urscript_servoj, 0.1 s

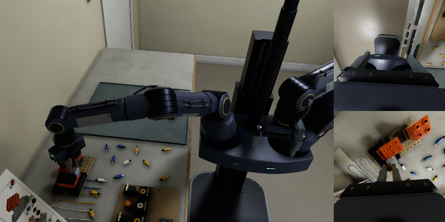R joints 26 51 -72 56 44 79 39, 353 -686 111, 0 0 -100, -88 48 0, 15. L joints -42 20 10 100 -16 77 58, 308 -21 264, 0 0 -100, 0 -100 0, 110. Torso joints 480. Base. Camera 945 -304 906, -77 -7 -64, -12 99 4
servoj([0.4601, 0.8828, -1.2569, 0.9753, 0.7746, 1.3869, 0.6884]) # right
rq_move(221) # right
servoj([-0.7390, 0.3449, 0.1708, 1.7420, -0.2770, 1.3506, 1.0087]) # left
rq_move(0) # left
set_torso([0.480])
set_base([0.000, 0.000, 0.0000])

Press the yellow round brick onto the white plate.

servoj([0.4591, 0.8819, -1.2570, 0.9814, 0.7741, 1.3832, 0.6852]) # right
rq_move(254) # right
set_base([0.000, 0.000, -0.0002])
